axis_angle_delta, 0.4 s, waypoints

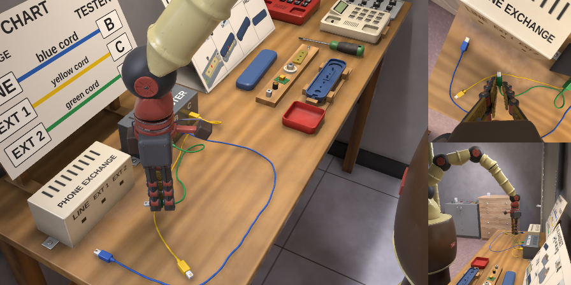R 603 274 57, 0 0 -100, 50 -87 0, 13. Camera 254 766 716, 33 -68 -66, -90 -45 1

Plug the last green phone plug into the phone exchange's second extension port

position: 2.9 -0.4 0.0; rotation: 0.00 -0.01 -1.00 31.5; gripper: 0.0
